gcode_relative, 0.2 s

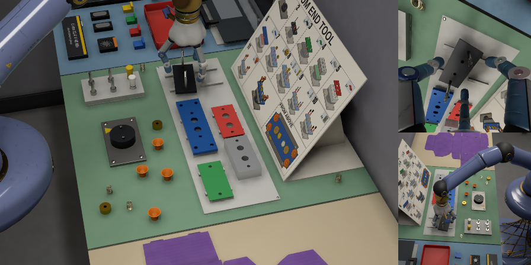R 612 224 49, 0 0 -100, 98 -20 0, 84, tips 0 -49 147, 43 25 147, -43 25 147. Base. Camera 231 -1067 1092, 22 69 -69, 95 -30 0

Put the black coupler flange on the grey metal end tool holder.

G91 G1 X0.6 Y-0.9 Z-14.2 A-0.5 B-0.2 C0.0 S83.7
